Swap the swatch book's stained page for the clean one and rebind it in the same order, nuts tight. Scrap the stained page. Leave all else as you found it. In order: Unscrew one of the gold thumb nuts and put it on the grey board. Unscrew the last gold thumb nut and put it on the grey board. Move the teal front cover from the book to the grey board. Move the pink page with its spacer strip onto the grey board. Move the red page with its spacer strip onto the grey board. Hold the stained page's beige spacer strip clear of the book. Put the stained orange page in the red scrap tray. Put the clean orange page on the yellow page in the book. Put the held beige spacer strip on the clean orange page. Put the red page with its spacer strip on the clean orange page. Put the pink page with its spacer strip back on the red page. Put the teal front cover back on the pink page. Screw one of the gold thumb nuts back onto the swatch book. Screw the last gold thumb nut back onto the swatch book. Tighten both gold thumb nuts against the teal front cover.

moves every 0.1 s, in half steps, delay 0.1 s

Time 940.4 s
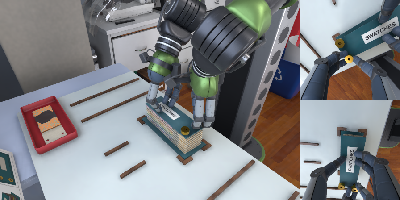C537 R510585365500600500569500572021t500481645i512518647m488518647e534495456 L530584348500600499498501600012t500515646i512486647m488486646e590499387

hold
Lt500499500i500502500m500501500
Rm500499500 Lt500501500i500501500m500501500
Ri500500501 Lt500502500i500499500m500498500
Lt500503500i500497500m500497500
Lt500504500i500496500m500495500
Rt500501500 Li500496500
Ri500501500 Lm500498500
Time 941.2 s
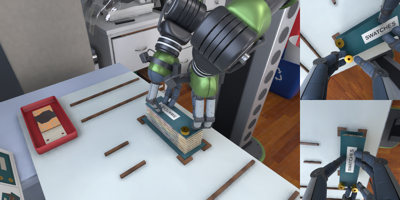C537 R510585365500600500569500572020t500480646i512518647m488518647e534495456 L530584348500600499498501600019t500519646i512483647m488483646e589499387

hold
L500498503500480500500
L499498501500442500500i500500499
L499500501500410500500
Rm500501500 L497498500499392501500
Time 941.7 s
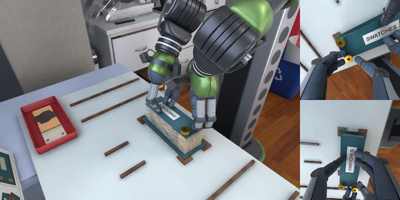C537 R510585365500600500569500572020t500481645i512518647m488518647e534495456 L530584348501600499485501599022t500520646i512481647m488481646e591500388

L500498500499388501500
L499498501499388501500
L499498501499388501500
Rt500499500 L499500501499388501500
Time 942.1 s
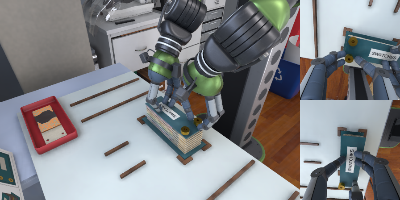C537 R510585365500600500569500572020t500481645i512518646m488518646e534495456 L529584348502600500427501568022t500520646i512481646m488481646e598501395

L500498500499386501500
L500498500499386501500
L499498499499408501500
L497498500497446503500
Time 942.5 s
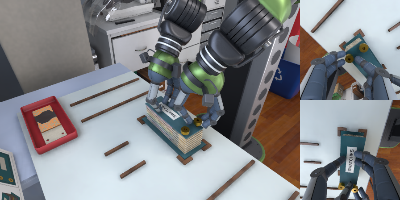C537 R510585365500600500569500572020t500481645i512518646m488518646e534495456 L530584348502600501400502504022t500520646i512481646m488481646e606501403

hold
hold
L501500501
hold
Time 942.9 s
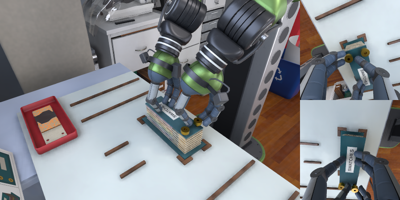C537 R510585365500600500569500572020t500481645i512518646m488518646e534495456 L529584347501600500402501481022t500520646i512481646m488481646e608501404

Rt500499501i500501501m500501501
Lt500495499i500503500m500504500
Lt500494499i500504500m500505500
Lt500494500i500504500
Li500504500m500504500
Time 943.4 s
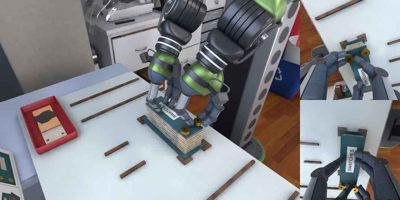C537 R510585365500600500569500572020t500481646i512518647m488518647e534495456 L529584347501600500402501481015t500516645i512483646m488485647e608501404

Lt500499500i500501500m500501500
Lt500497499i500503499m500504499
Li500501499m500502499
Lt500495498i500503499m500503499
Rm500502500 L501500501500504500500
L501498501500524500500
L501498501500546500500t500496499
L500498503500564500500
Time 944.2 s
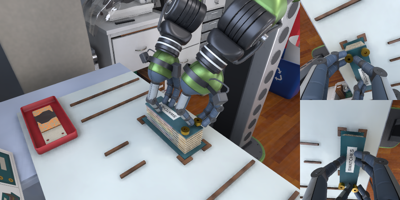C537 R510585365500600500569500572020t500481646i512518647m488518647e534495456 L529584347501600500401501485013t500515646i512484646m488486647e608501404

L503500503500570500500
L503500503500572500500
L503500503500572500500
Rt500498500 L501500501500570500500
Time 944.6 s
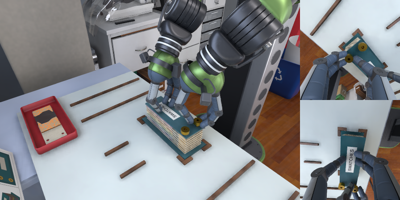C537 R510585365500600500569500572020t500481646i512518647m488519646e534495456 L529584348501600500403501525013t500516646i512485646m488486647e604501401

Rm500500501 L501500501500570500500
L503500503500570500500
L503500503501572499500
L503500503501572499500
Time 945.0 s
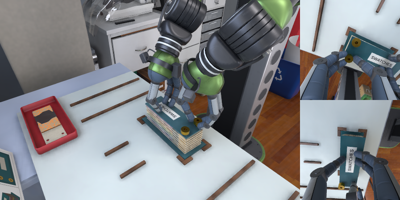C537 R510585365500600500569500572021t500480645i512518647m488518647e534495456 L529584348501600499423501563013t500515646i512485646m488486647e600501397

L503500503501572499500
L503500503500570500500
Rt500500501 L501500501500570500500
Rt500501500 L503500500500570500500
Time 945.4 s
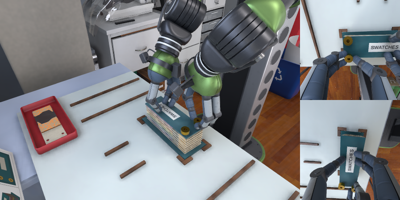C537 R510585365500600500569500572021t500480645i512518647m488518647e534495456 L530584348500600499457501590013t500515646i512484646m488486647e595500391

L501500501501566499500
L501500501501546499500
hold
hold
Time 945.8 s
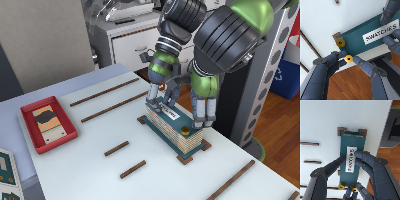C537 R510585365500600500569500572021t500481646i512518647m488518647e534495456 L530584348500600499495501600013t500515646i512484646m488486647e590499387

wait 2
Lt500497499i500502499
Ri500502500 Lt500500499i500500499m500500499
Lt500504500i500498500m500497500
Lt500505500i500497500m500496500
Rm500500499
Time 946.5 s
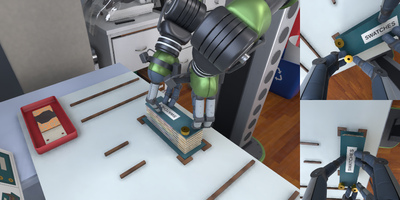C537 R510585365500600500569500572021t500481646i512518647m488518647e534495456 L530584348500600500498500600015t500516645i512483646m488485646e589499387

Rm500500499
Rm500499500 L500498500499480501500
Rm500500501 L499498501499444501500
Ri500500501 L499500501500410500500
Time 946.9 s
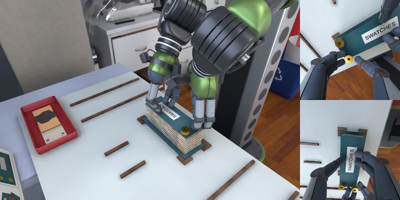C537 R510585365500600500569500572021t500481645i512519646m488518646e534495456 L530584348500600499495501600022t500520646i512481646m488481647e590499387

L499498501500392500500
L499498501500388500500
L499498501499388501500
Rm500501500 L497500500499388501500
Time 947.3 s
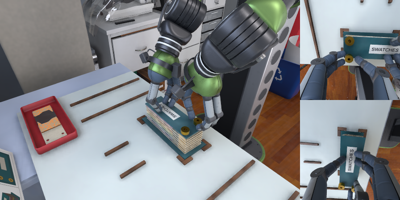C537 R510585365500600500569500572020t500481645i512518647m488517647e534495456 L529584348501600500439501580022t500520646i512481646m488481647e596501393

L499500499499386501500
L500498500499386501500
L500498500499388501500
Ri500500501m500501500 L500498500499408501500
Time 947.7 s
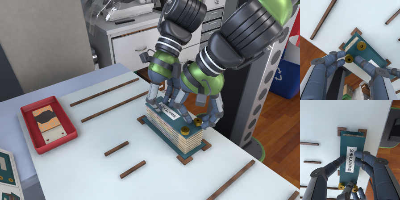C537 R510585365500600500569500572020t500481645i512518647m488518646e534495456 L529584348502600501402502522022t500520646i512481646m488481647e604501401

L499498501497446503500
L499498501
hold
hold
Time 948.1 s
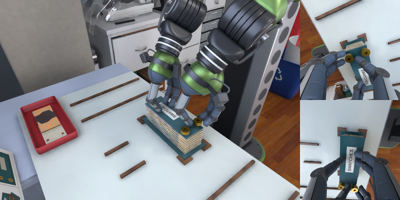C537 R510585365500600500569500572020t500481645i512518647m488518646e534495456 L529584347501600501402501481022t500520646i512481646m488481647e608501404

hold
Lt500494500i500505500m500505500
hold
Lt500494500m500505500
Lt500499500i500501500m500501500
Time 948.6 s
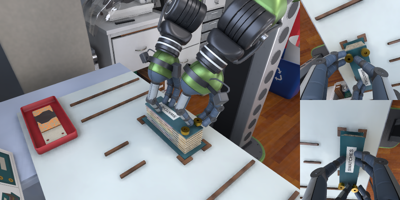C537 R510585365500600500569500572020t500481645i512518647m488518646e534495456 L529584347501600500402501481015t500516646i512484647m488484647e608501404

Lt500498498i500501499m500502499
hold
Lt500496499i500503499m500503499
hold
L501498501500514500500
L501498501500540500500
L500500503500564500500
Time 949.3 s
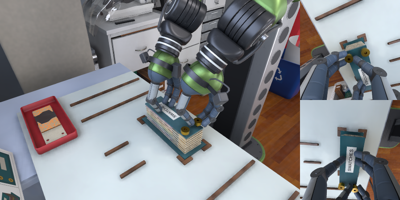C537 R510585365500600500569500572020t500481645i512518647m488518646e534495456 L529584347501600500401501483012t500515646i512485646m488486647e608501404

Ri500501500 L500500503500578500500
L501498504500580500500
L501498504500580500500
Rm500499500 L501498504501580499500
